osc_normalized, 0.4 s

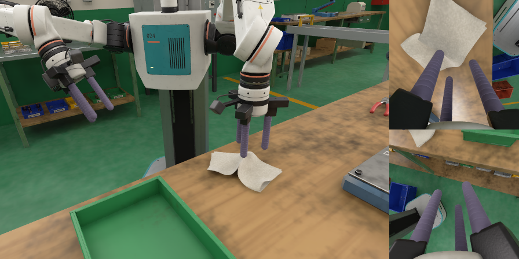R 617 -40 948, 14 55 -82, 94 18 28, 50. L 581 334 864, 0 0 -100, -76 -65 0, 60. Camera 1143 314 1198, -87 -18 -46, -19 98 -3

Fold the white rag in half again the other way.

[0.000, 0.000, 0.000, 0.000, 0.000, 0.000, 0.14, 0.005, -0.030, -0.123, 0.000, 0.000, 0.000, 0.02]
